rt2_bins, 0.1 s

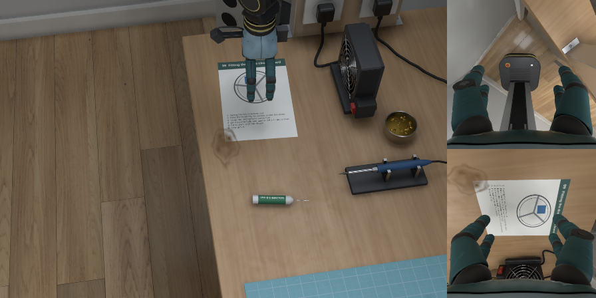R 262 -516 84, 1 0 -100, -65 76 -1, 98, tips 19 -57 131, 19 57 131, -19 57 131, -19 -57 131. L 347 -17 101, 0 0 -100, 0 -100 0, 112, tips 19 66 131, 19 -66 131, -19 -66 131, -19 66 131. Camera 732 -1248 1121, -33 44 -83, 80 60 -1

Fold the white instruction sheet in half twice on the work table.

0 128 127 117 128 128 128 61 128 133 129 128 119 130 128 119 130 128 137 130 128 128 128 128 128 128 0 128 128 128 128 128 128 128 128 128 128 128 128
